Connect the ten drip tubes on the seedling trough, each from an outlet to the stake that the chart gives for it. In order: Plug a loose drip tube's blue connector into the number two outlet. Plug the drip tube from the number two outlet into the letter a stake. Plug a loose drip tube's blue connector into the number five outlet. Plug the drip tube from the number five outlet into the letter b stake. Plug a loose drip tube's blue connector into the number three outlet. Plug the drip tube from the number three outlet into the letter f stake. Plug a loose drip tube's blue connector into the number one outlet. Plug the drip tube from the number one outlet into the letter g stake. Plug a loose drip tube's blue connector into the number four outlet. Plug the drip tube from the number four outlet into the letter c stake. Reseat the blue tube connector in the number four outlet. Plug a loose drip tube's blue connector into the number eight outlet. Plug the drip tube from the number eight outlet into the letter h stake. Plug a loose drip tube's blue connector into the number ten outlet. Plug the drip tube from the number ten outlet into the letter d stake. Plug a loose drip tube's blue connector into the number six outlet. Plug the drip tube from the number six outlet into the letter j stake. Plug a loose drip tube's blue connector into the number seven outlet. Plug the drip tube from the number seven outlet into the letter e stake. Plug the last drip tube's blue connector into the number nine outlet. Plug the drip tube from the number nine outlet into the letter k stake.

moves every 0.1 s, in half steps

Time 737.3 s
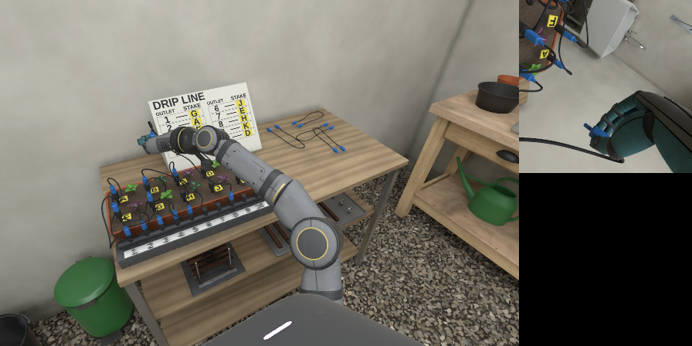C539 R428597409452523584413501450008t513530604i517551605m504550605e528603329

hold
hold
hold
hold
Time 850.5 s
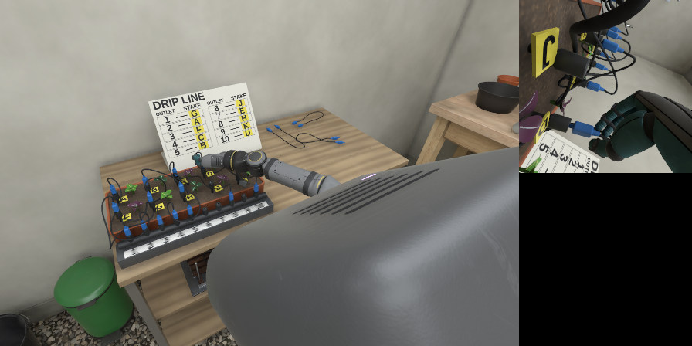C539 R452634437449536578414472456011t513527605i518552606m504550606e558622362

Rt500505499i500496499m500497499
Rt500501500i500498500m500499500
Rt500501500
hold
hold
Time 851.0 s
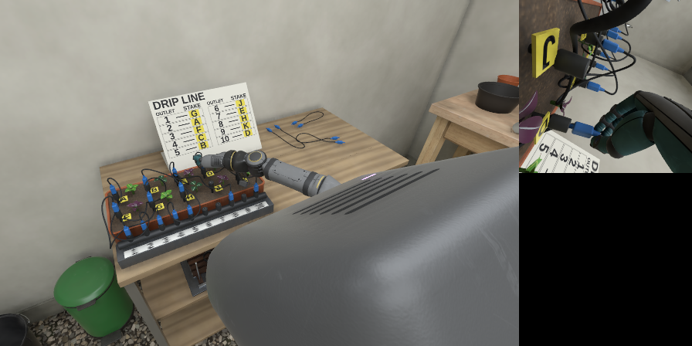C539 R452634437449536578414472456005t513531604i518549606m504548606e558622362

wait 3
R500500500
R500504500
R500506500
R500508500
R502510499
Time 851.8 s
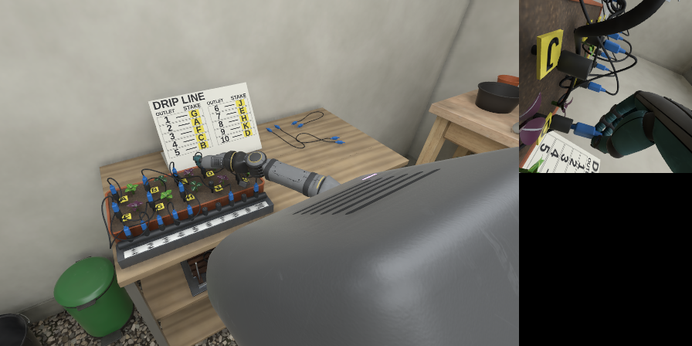C539 R452635437449536578414472457005t512531604i517549606m504548606e558622362

R502510499
R502512499t501499500
R502514499t502499500i500498499
R502514499t503499500
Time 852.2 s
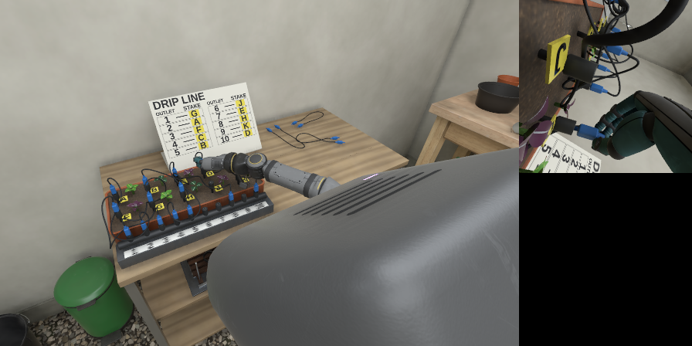C539 R452636437449536578414472456007t510529604i518550606m504549606e559623362

R502514499t505501500m499500499
R502510499i500497499
R500510500
R500512500t503504500i500496499m500499499
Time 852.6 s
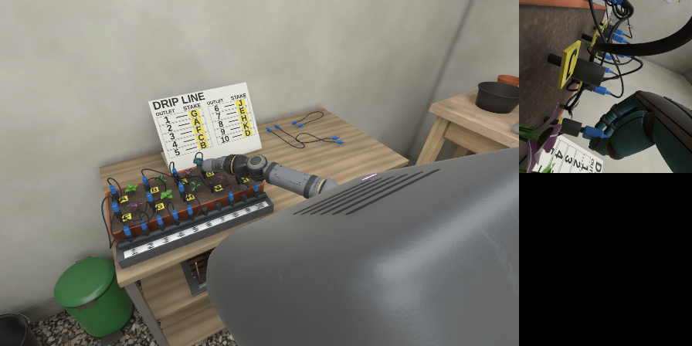C539 R452638436449536578414472456009t513528605i518550606m503550605e559624363

R501512502m500498499
R501512502t501505499m501498499
R501514502t500509497i500494498m501496499
R501514502
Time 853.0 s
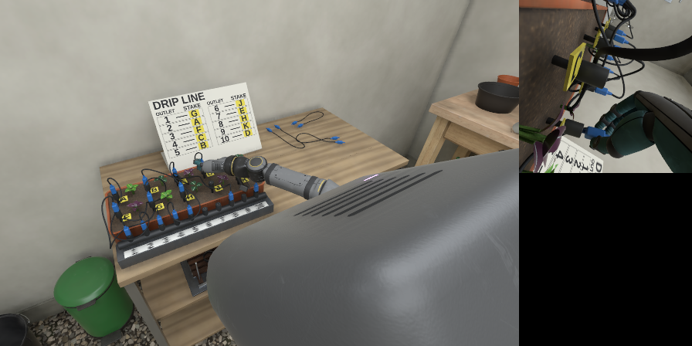C539 R452639436449535578414472456009t512529605i518550606m503551606e559625363

Rt501506498i499495498m501496499
R501512504
Ri499494498m501495498
Rt503508498i500492498m501494498
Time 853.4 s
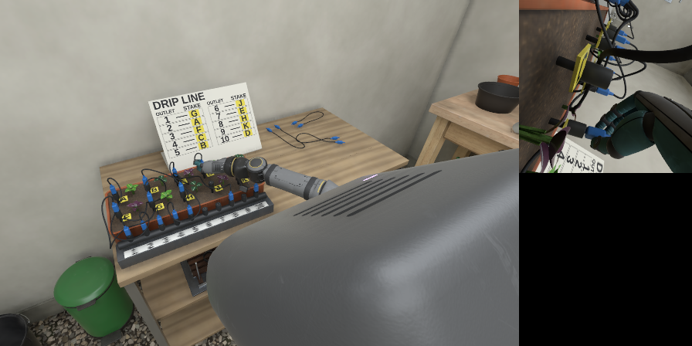C539 R452640437449535578414472456009t512530604i517551606m503552606e559626363

Rt503510497i500491497m501493498
Ri500490497
R501504502t503516494i499487495m501490496
R500498500t504522491i499483493m501488495
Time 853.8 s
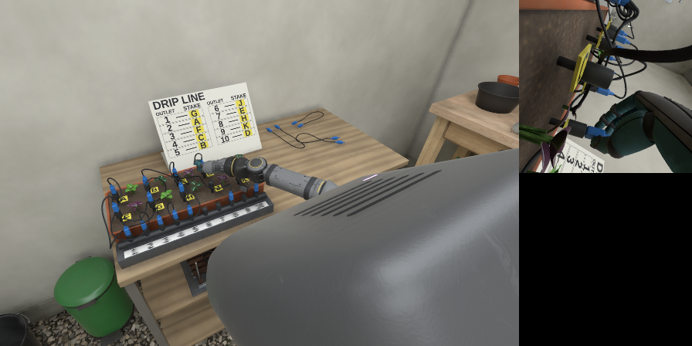C539 R452640437449536578414472456007t512530604i518550606m503551606e559626363

R500496500t504522490i498483492
R500494500t504523490i498482492m501489495
hold
Ri499483493
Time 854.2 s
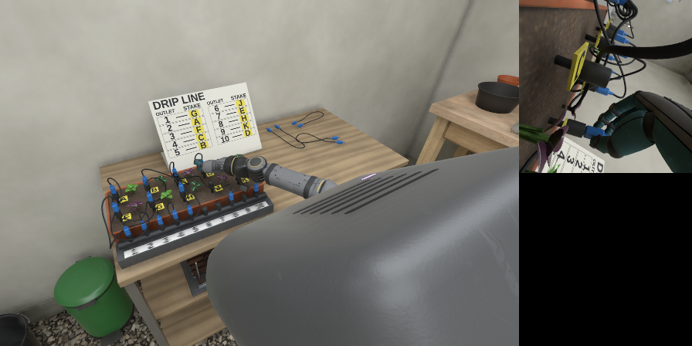C539 R452639437449536578414472457006t513530605i521548605m503548605e559625363

Rt502525489
hold
hold
hold
R499498498t502523490i503484494m501493497
